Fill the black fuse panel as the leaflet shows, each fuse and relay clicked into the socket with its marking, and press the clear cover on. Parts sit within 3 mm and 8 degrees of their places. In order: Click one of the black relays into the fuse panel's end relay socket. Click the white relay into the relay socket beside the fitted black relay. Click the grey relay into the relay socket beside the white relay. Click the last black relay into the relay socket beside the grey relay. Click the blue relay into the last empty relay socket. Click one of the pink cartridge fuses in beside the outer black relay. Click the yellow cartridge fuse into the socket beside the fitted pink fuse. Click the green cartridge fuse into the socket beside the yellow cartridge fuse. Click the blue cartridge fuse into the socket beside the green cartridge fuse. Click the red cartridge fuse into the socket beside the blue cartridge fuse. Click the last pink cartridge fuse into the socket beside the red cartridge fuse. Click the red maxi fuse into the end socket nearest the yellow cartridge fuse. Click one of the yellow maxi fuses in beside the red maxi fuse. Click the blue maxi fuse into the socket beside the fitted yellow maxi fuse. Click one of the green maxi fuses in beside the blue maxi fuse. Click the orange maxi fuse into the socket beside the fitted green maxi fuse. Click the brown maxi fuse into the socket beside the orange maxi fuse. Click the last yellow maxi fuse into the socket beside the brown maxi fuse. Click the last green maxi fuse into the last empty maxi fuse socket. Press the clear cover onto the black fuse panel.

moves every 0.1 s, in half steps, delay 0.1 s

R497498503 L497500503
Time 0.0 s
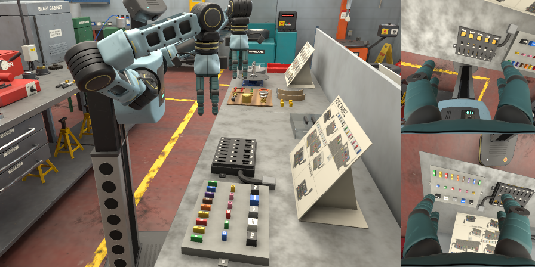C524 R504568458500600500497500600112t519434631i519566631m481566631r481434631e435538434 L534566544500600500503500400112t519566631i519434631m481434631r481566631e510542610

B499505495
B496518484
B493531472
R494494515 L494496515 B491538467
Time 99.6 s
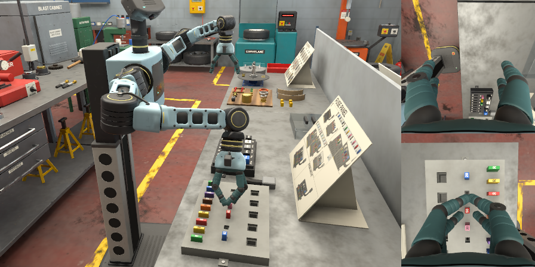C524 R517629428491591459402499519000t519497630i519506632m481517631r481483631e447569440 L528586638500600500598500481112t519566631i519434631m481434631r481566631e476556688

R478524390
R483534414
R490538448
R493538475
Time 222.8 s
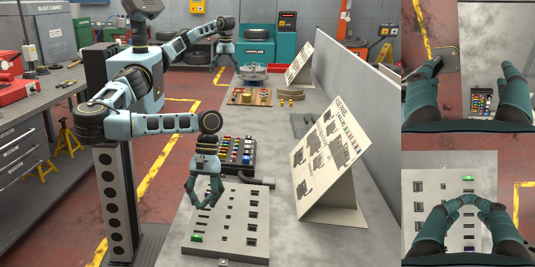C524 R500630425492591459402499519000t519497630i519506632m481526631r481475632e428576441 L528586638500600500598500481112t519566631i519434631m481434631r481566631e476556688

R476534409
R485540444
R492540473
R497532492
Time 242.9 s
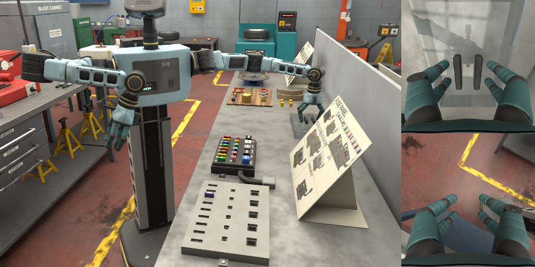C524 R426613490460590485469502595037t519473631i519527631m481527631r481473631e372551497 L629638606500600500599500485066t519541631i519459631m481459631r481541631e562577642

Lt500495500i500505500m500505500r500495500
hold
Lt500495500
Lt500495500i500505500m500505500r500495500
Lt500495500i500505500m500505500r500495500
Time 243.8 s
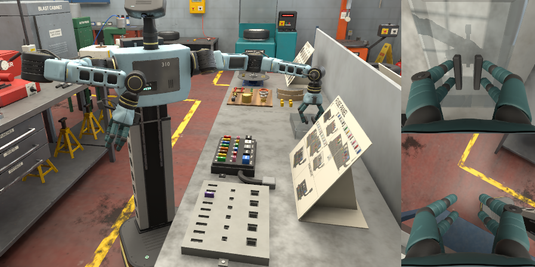C524 R426613490460590485469502595037t519473631i519527631m481527631r481473631e372551497 L629638606500600500599500485046t519530631i519468631m481469631r481531631e562577642

Lt500495499i500509498m500509498r500491498
Lt500482495i500527491m500527491r500474491
Lt500471489i500542481m500542481r500459481
Lt500469487i500545477m500545477r500456477
Lt500470488
Li500545477
L497492501r500457478
L497480501
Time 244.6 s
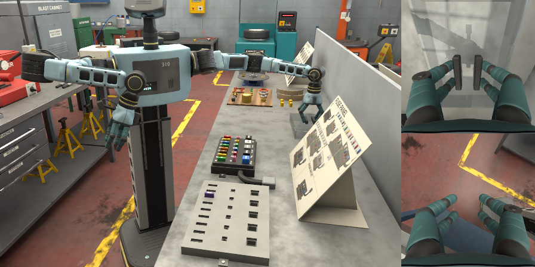C524 R426613490460590485469502595037t519473631i519527631m481527631r481473631e372551497 L629638606500600500599500485041t519527630i519470631m481471631r481528631e562577642

L496464500
L496448500
L488430497
L476416494
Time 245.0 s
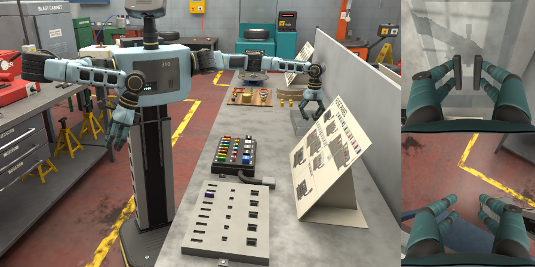C524 R426613490460590485469502595037t519473631i519527631m481527631r481473631e372551497 L629632606500600500599500485041t519527630i519470631m481471631r481528631e562577642

L451414488
L419426480
L391446475
L376470470500502500500e462510549
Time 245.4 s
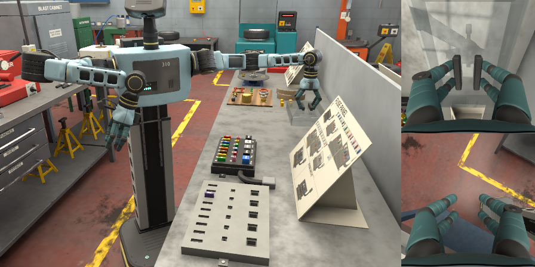C524 R426613490460590486469502595037t519473631i519527631m481527631r481473631e372551497 L620619603501600500599499485041t519527630i519470631m481471631r481528631e559577646

L367486469e458494552
L365494466e460484548
L364496463e465472541
L366498458500502504500e475480528
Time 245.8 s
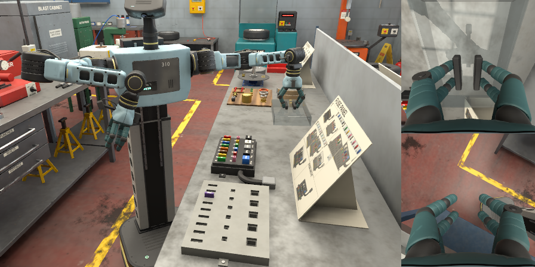C524 R426613490460590485469502595037t519473631i519527631m481527631r481473631e372551497 L599617597502600500599498484041t519527630i519470631m481471631r481528631e552578655

L369500450e487490514
L373500441
L378500430
L384498422498502504500
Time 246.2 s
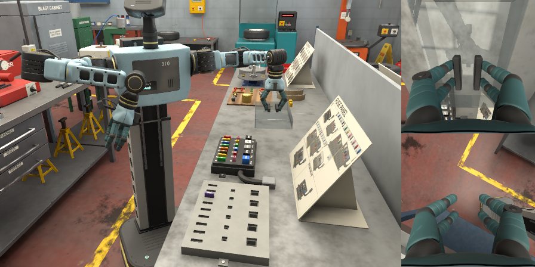C524 R426613490460590485469502595037t519473631i519527631m481527631r481473631e372551497 L578617588502600500599498484041t519527630i519470631m481471631r481528631e549575658

L390498411e553490442
L398500404
L406500399
L413500393
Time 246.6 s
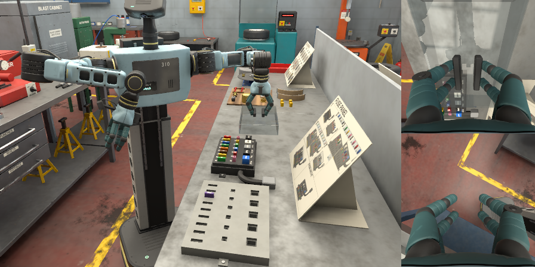C524 R426613490460590485469502595037t519473631i519527631m481527631r481473631e372551497 L560617572501600500599499483041t519527630i519470631m481471631r481528631e557573650

L417498388499502502500
L419498385
L421498385
L424500389e524474358
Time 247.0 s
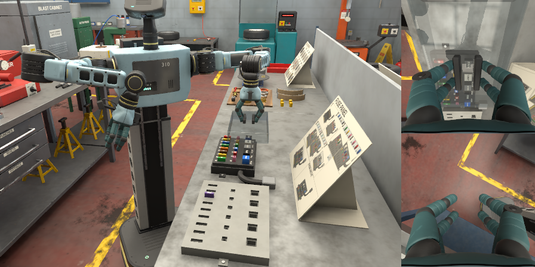C524 R426613490460590485469502595037t519473631i519527631m481527631r481473631e372551497 L547617553501600501598499483041t519527630i519470631m481471631r481528631e568569629

L431500403497502501500
L442502418497502501500
L455504437
L466506453
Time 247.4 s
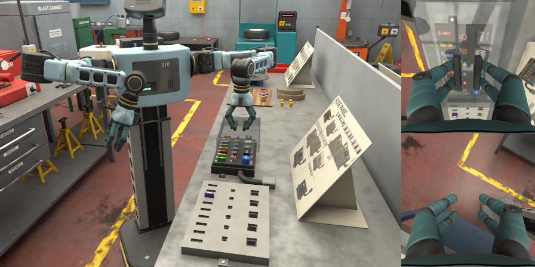C524 R425613490460590485469502595037t519473631i519527631m481527631r481473631e372551497 L537617537501600501598499482041t519527630i519470631m481471631r481528631e572565606

L478508471
L487510484
L492508492
L496506498
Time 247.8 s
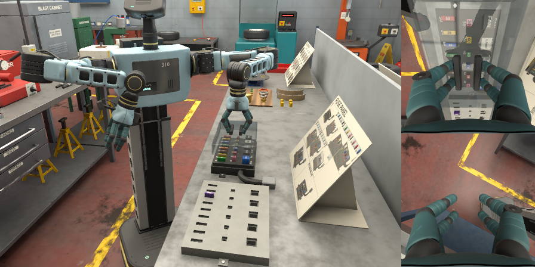C524 R425613490460590485469502595037t519473631i519527631m481527631r481473631e372551497 L533619531501600500598500482041t519527630i519470631m481471631r481528631e571565598

hold
hold
L497500501
hold
hold
